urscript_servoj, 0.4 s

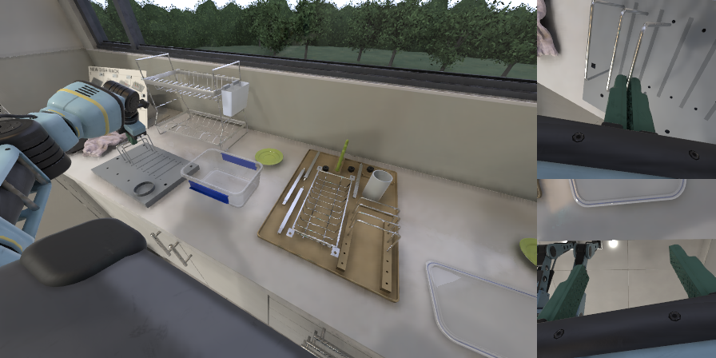R joints 125 79 -74 123 108 -111 36, 354 -381 1107, 0 0 -100, 20 -98 0, 90. L joints 114 67 -92 44 65 -76 -22, 490 794 977, 3 49 -87, -5 -87 -49, 3. Torso joints 433. Base. Head 26 43. Camera 173 37 1349, 65 33 -68, 45 -90 0
servoj([2.1890, 1.3783, -1.2912, 2.1514, 1.8878, -1.9442, 0.6361]) # right
rq_move(48) # right
servoj([1.9821, 1.1700, -1.6079, 0.7721, 1.1311, -1.3316, -0.3897]) # left
rq_move(249) # left
set_torso([0.433])
set_base([0.000, 0.000, 0.0000])
set_head([0.4619, 0.7517])

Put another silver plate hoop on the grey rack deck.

servoj([1.9293, 1.1313, -1.6005, 0.7060, 1.1494, -1.2824, -0.3974]) # left
rq_move(255) # left
set_base([0.000, 0.000, -0.0003])
